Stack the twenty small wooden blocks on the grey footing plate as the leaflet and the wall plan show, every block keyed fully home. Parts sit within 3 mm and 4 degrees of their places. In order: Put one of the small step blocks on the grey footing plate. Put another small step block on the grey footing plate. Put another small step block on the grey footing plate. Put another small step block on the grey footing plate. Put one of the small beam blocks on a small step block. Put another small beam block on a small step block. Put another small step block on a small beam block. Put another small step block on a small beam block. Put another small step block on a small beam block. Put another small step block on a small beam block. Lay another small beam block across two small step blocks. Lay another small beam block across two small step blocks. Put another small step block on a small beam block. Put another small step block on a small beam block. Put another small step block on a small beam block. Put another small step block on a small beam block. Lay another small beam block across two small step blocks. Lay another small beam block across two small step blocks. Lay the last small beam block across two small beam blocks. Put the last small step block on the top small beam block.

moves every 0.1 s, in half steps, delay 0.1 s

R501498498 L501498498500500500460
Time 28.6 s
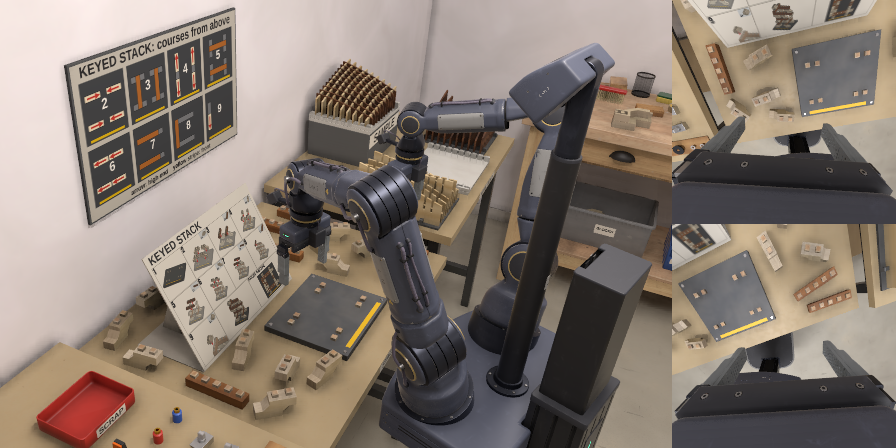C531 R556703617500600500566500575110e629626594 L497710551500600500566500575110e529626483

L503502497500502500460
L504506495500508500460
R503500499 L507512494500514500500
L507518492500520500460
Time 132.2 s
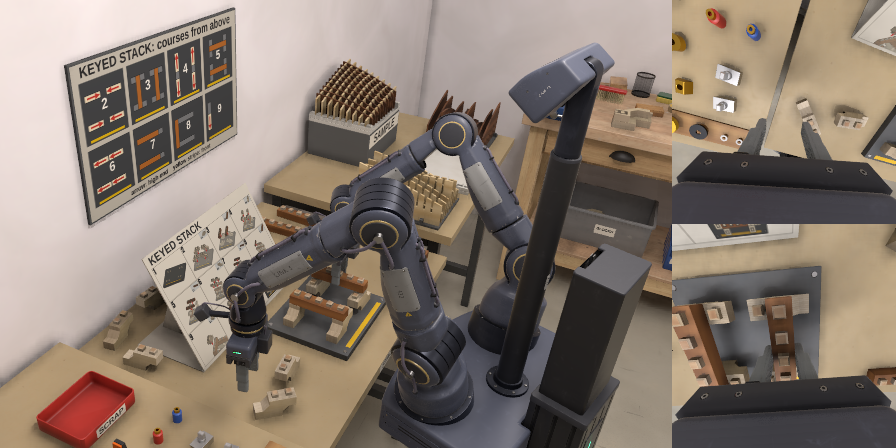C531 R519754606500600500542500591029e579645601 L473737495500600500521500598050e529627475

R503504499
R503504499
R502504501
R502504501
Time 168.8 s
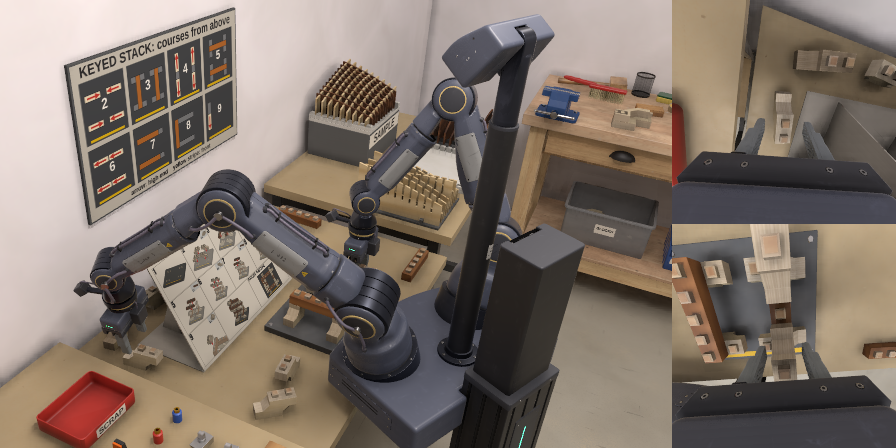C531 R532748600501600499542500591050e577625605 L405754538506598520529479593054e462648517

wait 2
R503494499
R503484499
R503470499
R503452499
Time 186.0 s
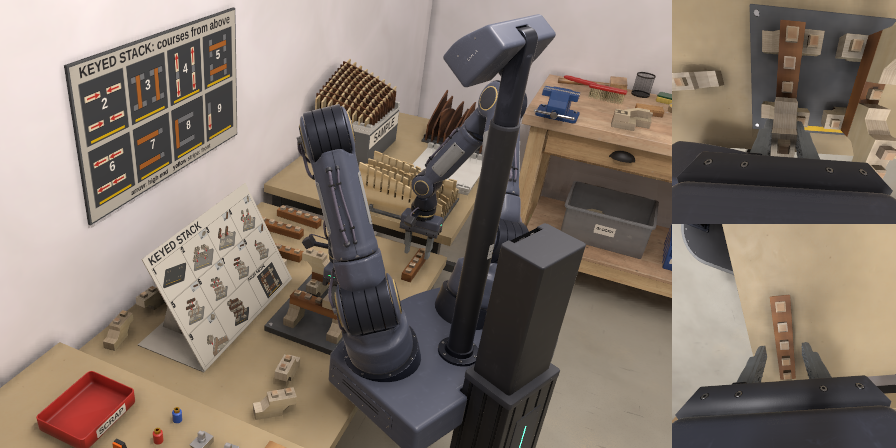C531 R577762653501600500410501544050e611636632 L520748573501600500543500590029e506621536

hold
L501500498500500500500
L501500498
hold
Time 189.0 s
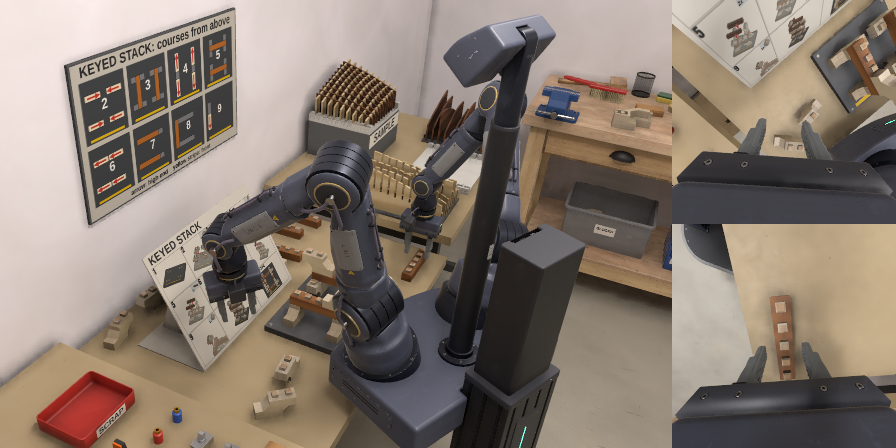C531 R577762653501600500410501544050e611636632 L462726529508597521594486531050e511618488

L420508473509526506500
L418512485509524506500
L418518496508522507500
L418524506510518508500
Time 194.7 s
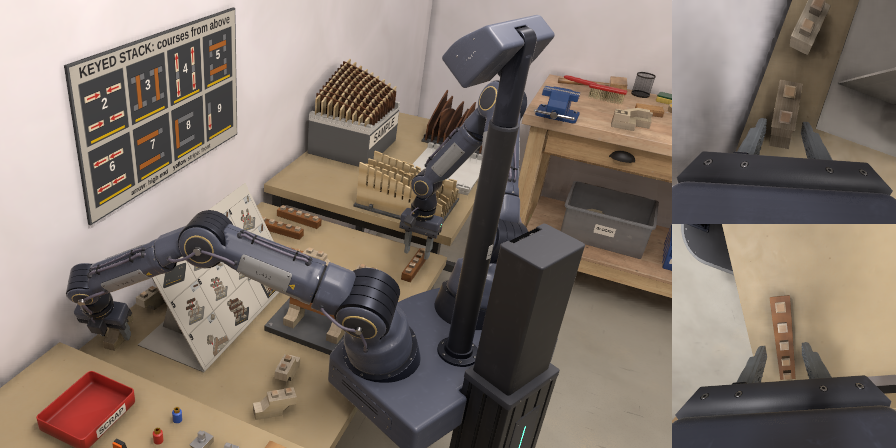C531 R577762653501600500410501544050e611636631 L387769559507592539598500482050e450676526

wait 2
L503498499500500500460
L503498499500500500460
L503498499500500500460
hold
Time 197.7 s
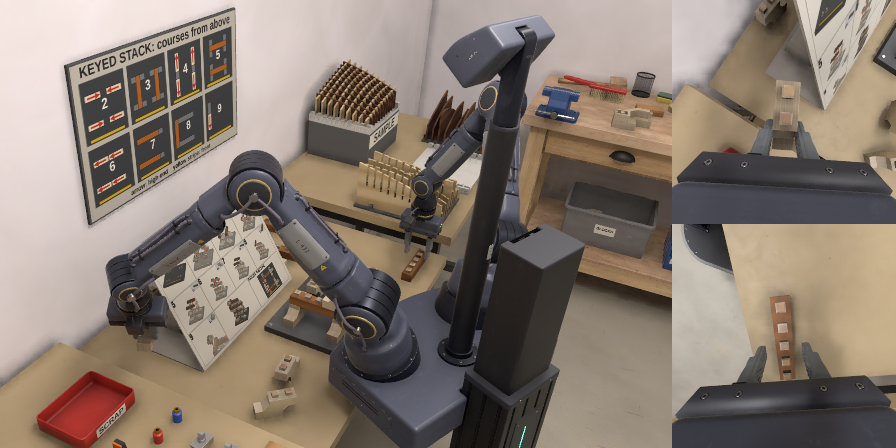C531 R577762653501600500410501544050e611636631 L418738525497592538600500506029e478632506

L587482476501474498500
L591484488501472498500
L587488502498472499500
L586490523498470499500
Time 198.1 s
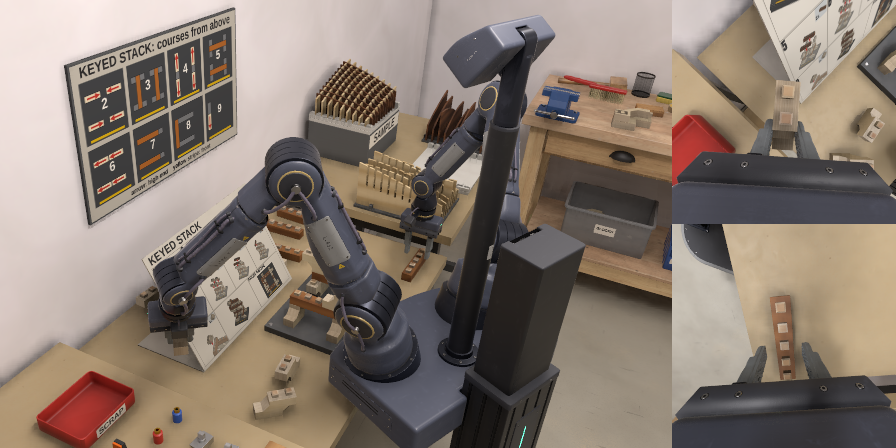C531 R577762653501600500410501544050e611636631 L437735520490592538596500527029e495622498

L580492542500470500500
L568496557500474500500
L560500567501474498500
L547502560501478498500
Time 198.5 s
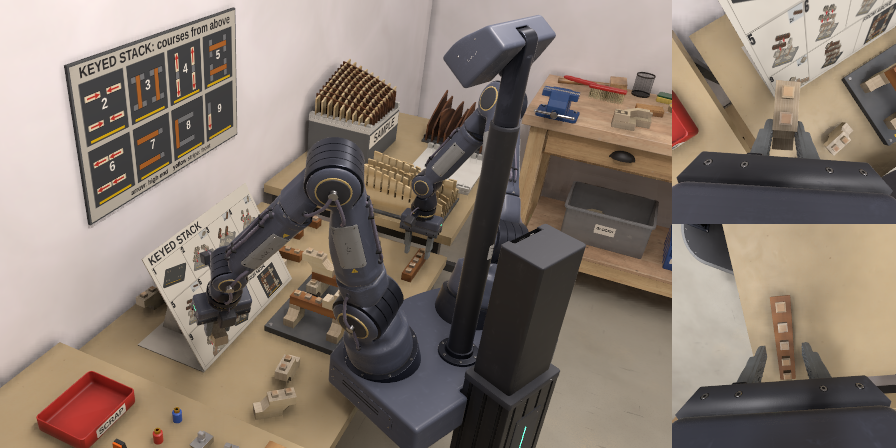C531 R577762653501600500410501544050e611636632 L454734529481592533588501547029e510618490

L540502550501480498500
L536500544501482498500
L535498542500482500500
L534498544500482500500
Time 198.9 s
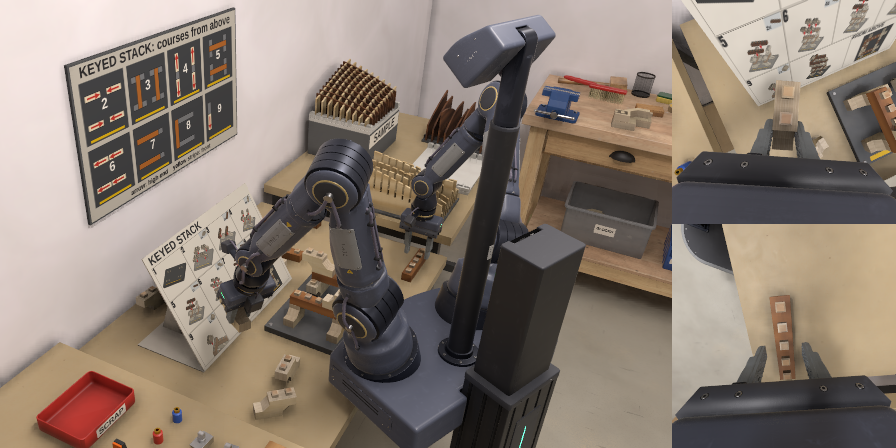C531 R577762653501600500410501544050e611636632 L463734541478593530580500560029e511618489

L532500543503484499500
L535500546503482499500
L538500550500480500500
L540500552500480500500
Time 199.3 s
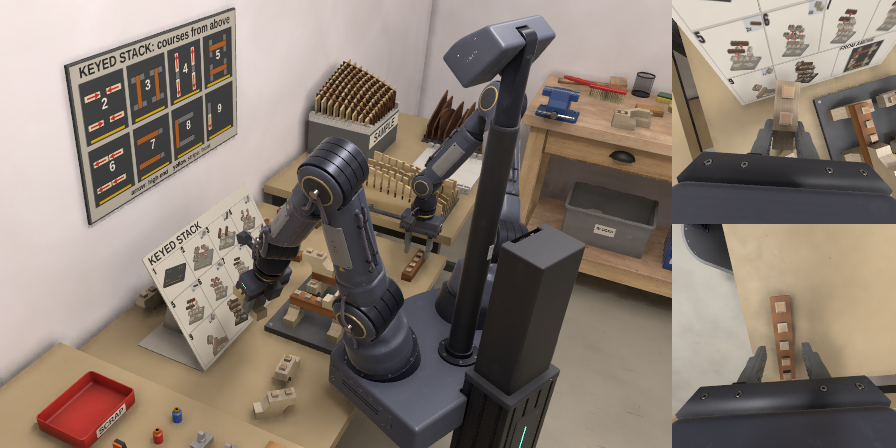C531 R577762653501600500410501544050e611636632 L471734551474593527572500570029e508618491

L546500559502478501500
L550500563502474501500
L557502568501472498500
L562506572501474498500
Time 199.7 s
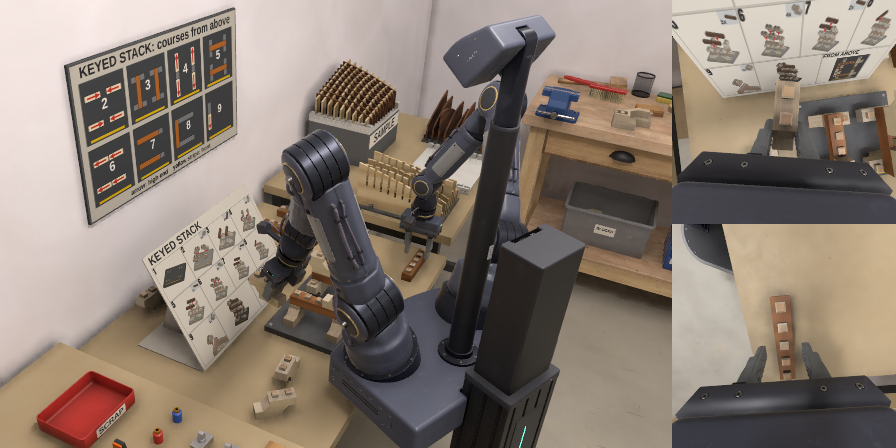C531 R577762653501600500410501544050e611636631 L481734564469592522559501580029e500619501

L555512567502478501500
L546520559502482501500
L533528547501490498500
L523530535501496498500
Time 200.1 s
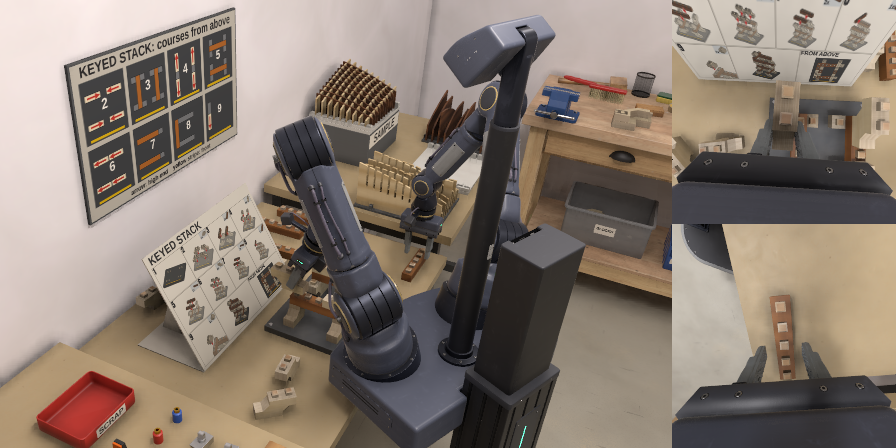C531 R577762653501600500410501544050e611636631 L492737578466592517545500589029e495622522

L513522522
L507514514
L505506504
hold
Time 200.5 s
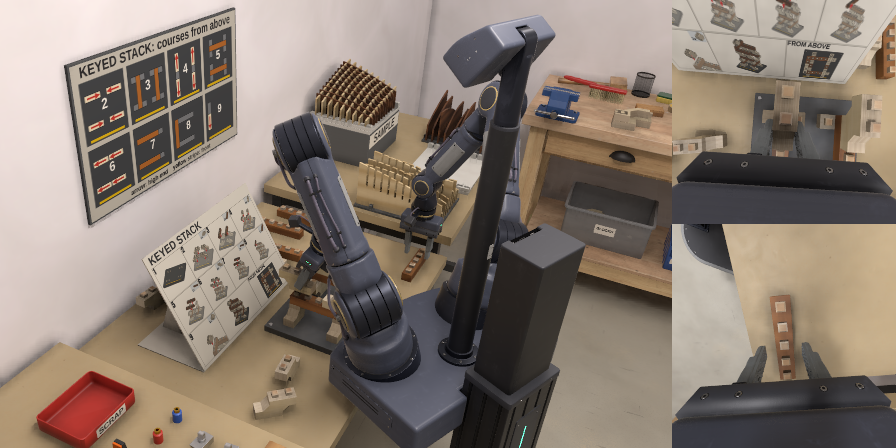C531 R577762653501600500410501544050e611636631 L496742584466593516543500590029e494625534

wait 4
L499500497
hold
hold
hold
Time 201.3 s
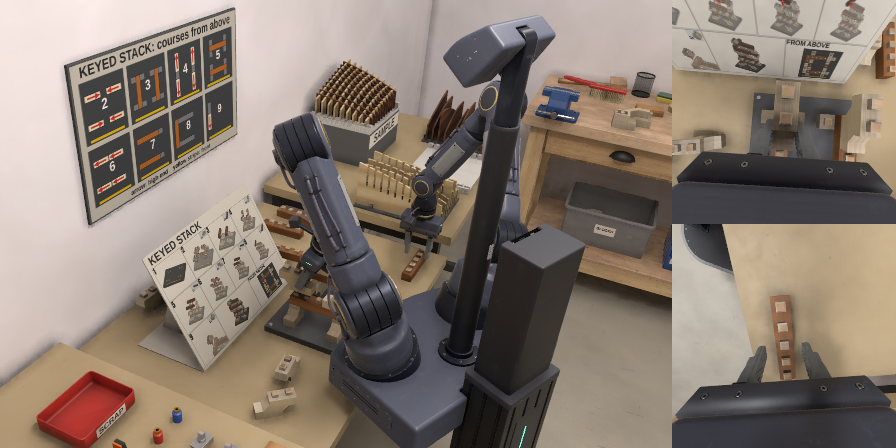C531 R577762653501600500410501544050e611636631 L496743585466593516543500590029e494625534

L499500497499498502500
L498502493
L500504494
L500506496
hold
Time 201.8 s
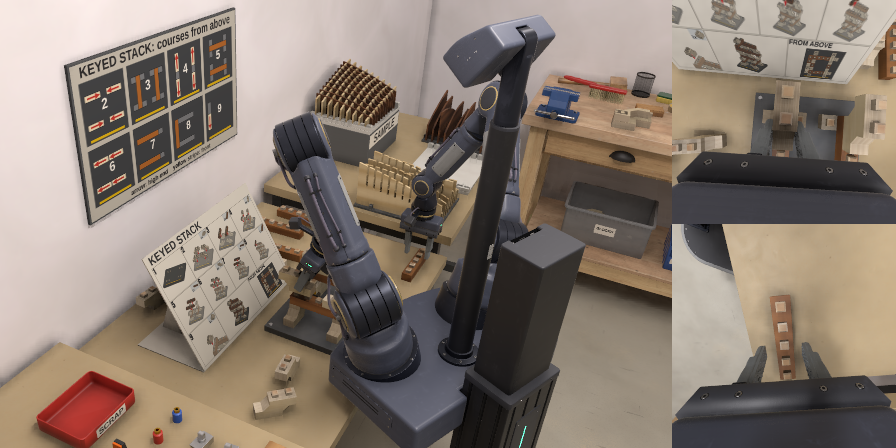C531 R577762653501600500410501544050e611636631 L496744584465592516542501591029e494626535

L501504496
L501504496
L499504497
L499504497
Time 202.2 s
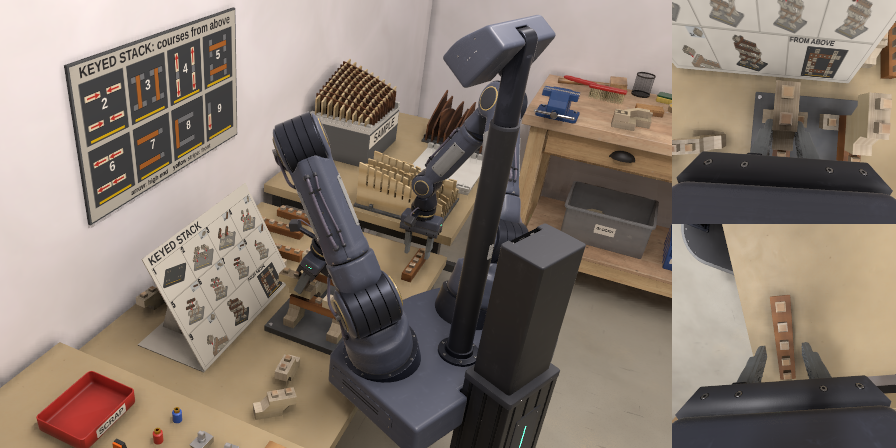C531 R577762653501600500410501544050e611636631 L496745584465592516543501590029e494626536

L501498498
L499498497
hold
hold
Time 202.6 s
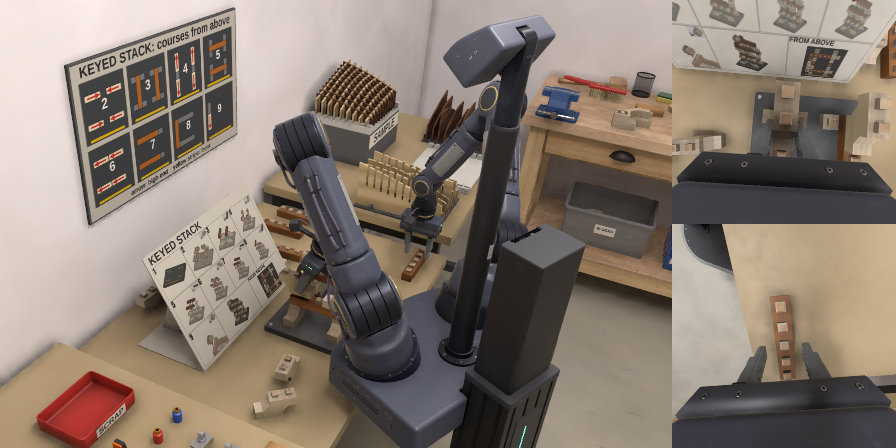C531 R577762653501600500410501544050e611636631 L496745584465592516543501590029e494626536

hold
hold
L499500497
L499502497
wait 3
L501506498
L501508498502502501500
L501508498
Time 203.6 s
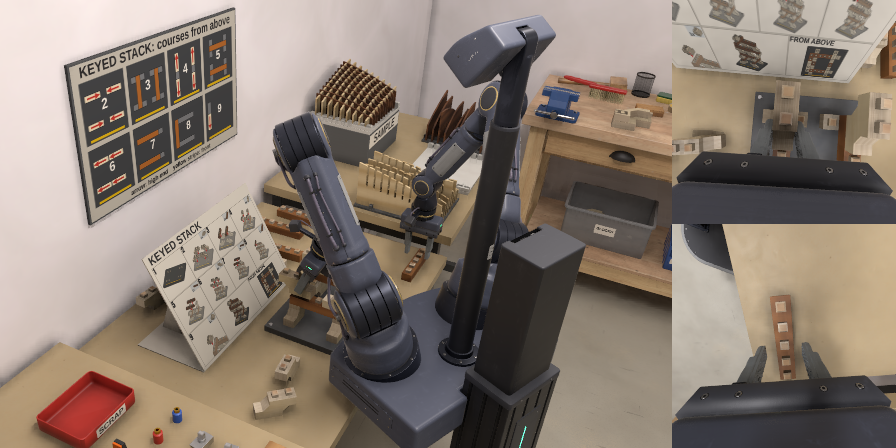C531 R577762653501600500410501544050e611636631 L496745584465592516543500590029e494626536

L501504498
L501504498
hold
L501502498
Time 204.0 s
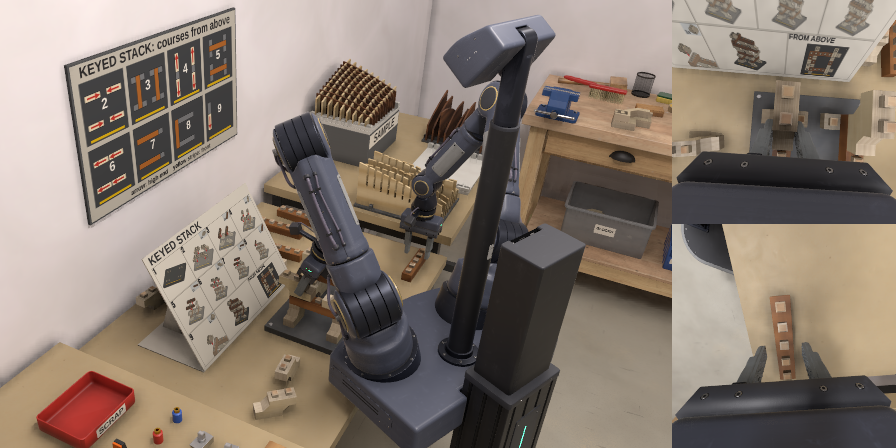C531 R577762653501600500410501544050e611636631 L496747584465592517543500590029e494627538

L501502498
L501504498
L501506498
L501498498500500500500
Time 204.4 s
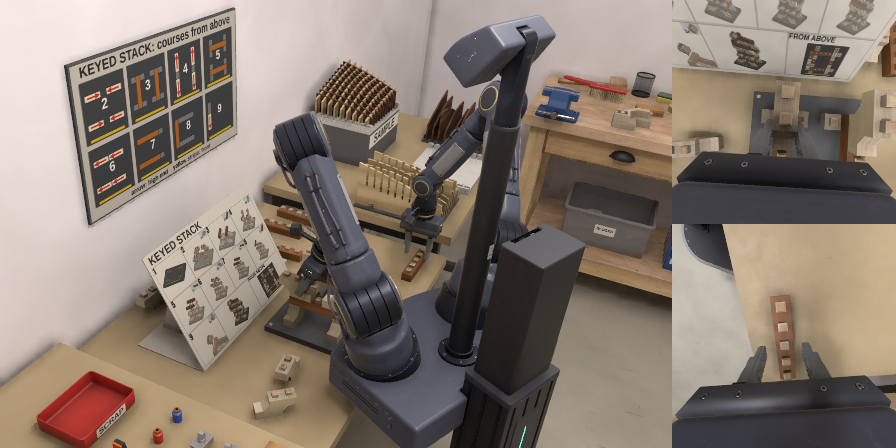C531 R577762653501600500410501544050e611636631 L496747584465592517543500590029e494627539

hold
hold
hold
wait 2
L500500500
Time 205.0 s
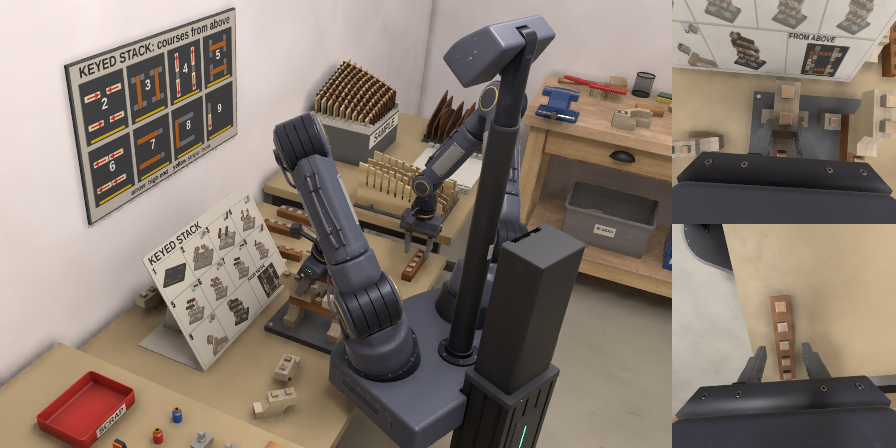C531 R577762653501600500410501544050e611636631 L496747584465592517543500590029e494627538

L500502500
hold
hold
L501498498
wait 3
L501500498500500500525
hold
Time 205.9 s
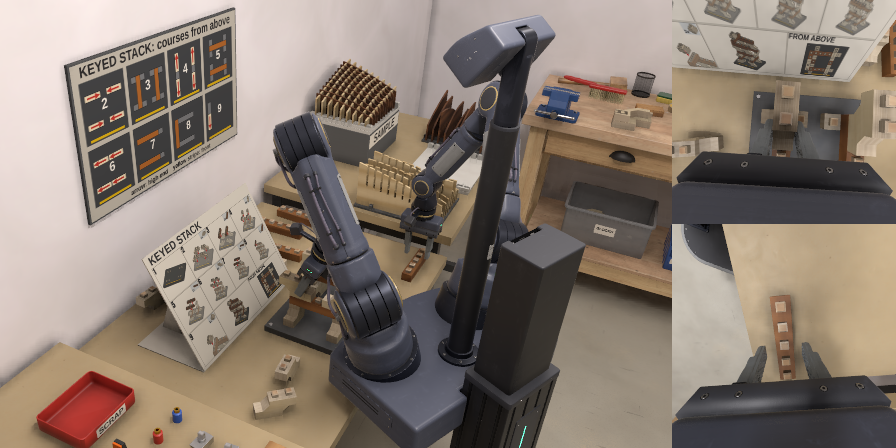C531 R577762653501600500410501544050e611636631 L496747584465592517543500590029e494627539

hold
hold
hold
hold
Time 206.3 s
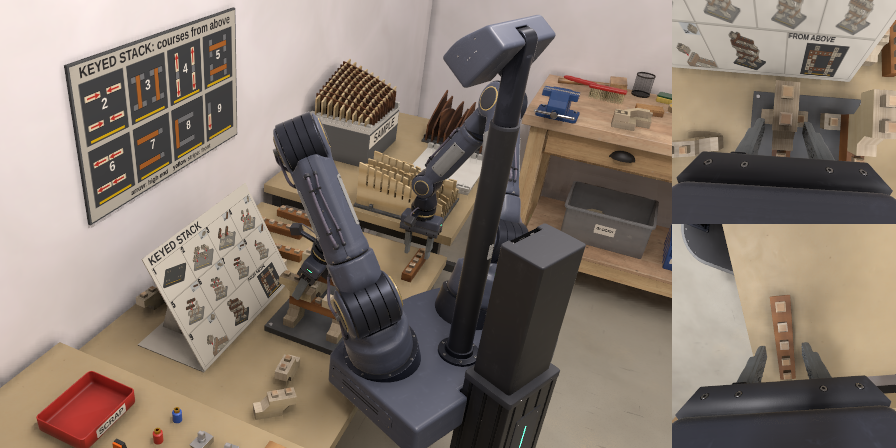C531 R577762653501600500410501544050e611636631 L496747584465592517543500590054e494627539

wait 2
L501494498
L501484496
L502470494
L505454493
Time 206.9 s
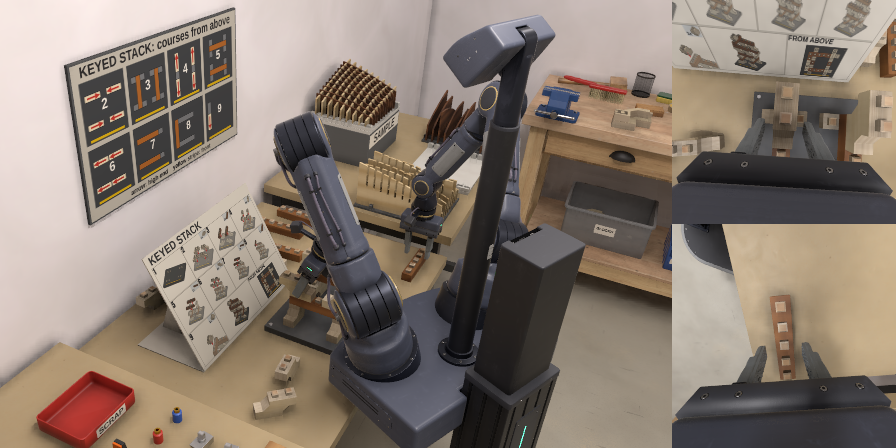C531 R577762653501600500410501544050e611636631 L496745584465592517543500590054e494626537

L502442490501496498500
L490440477505488493500
L474448462508482490500
L462462449510476487500
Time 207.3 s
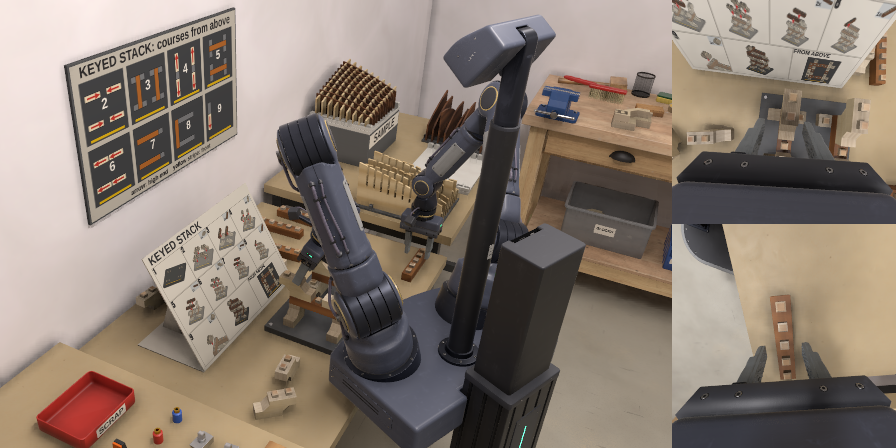C531 R577762653501600500410501544050e611636631 L495733580467593517538497592054e497621523

L456474442510472485500
L454480441512470485500
L457480444512472485500
L456480444512470485500
